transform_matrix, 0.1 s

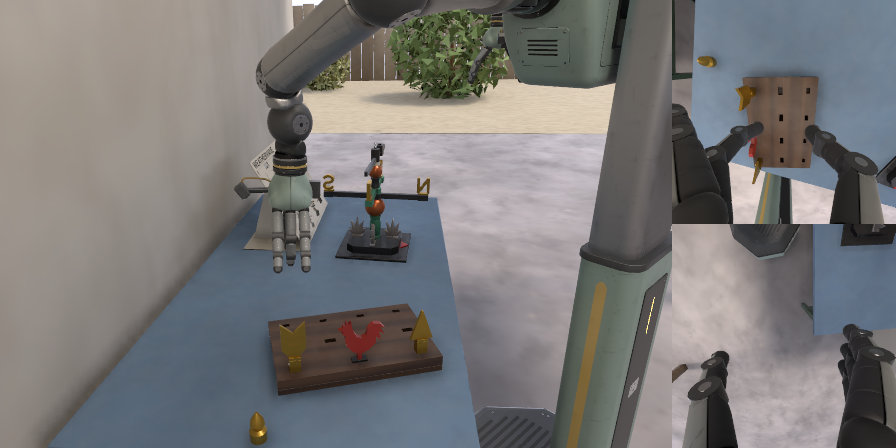R 459 -370 454, 0 0 -100, 76 65 0, 126, tips 0 -75 145, 23 74 147, 0 74 147, -23 74 147. L 264 565 229, 0 7 -100, 83 -56 -4, 47, tips 0 34 145, 23 -103 129, 0 -31 147, -23 -103 129. Base. Camera -440 1050 609, 71 -60 -36, -65 -76 -2
right matrix: -0.645 0.764 -0.001 0.459 0.764 0.645 -0.003 -0.370 -0.001 -0.002 -1.000 0.454; gripper: 0.126; thumb: 0.000 -0.075 0.145; index: 0.023 0.074 0.147; middle: 0.000 0.074 0.147; ring: -0.023 0.074 0.147
left matrix: 0.560 0.828 0.002 0.264 0.826 -0.559 0.067 0.565 0.057 -0.036 -0.998 0.229; gripper: 0.047; thumb: 0.000 0.034 0.145; index: 0.023 -0.103 0.129; middle: 0.000 -0.031 0.147; ring: -0.023 -0.103 0.129
base: 0.000 0.000 0.000

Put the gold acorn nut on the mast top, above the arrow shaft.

right matrix: -0.645 0.764 -0.001 0.459 0.764 0.645 -0.002 -0.371 -0.001 -0.002 -1.000 0.453
left matrix: 0.539 0.842 -0.015 0.241 0.841 -0.538 0.054 0.602 0.038 -0.042 -0.998 0.215; index: 0.023 -0.102 0.130; middle: 0.000 -0.031 0.146; ring: -0.023 -0.103 0.130
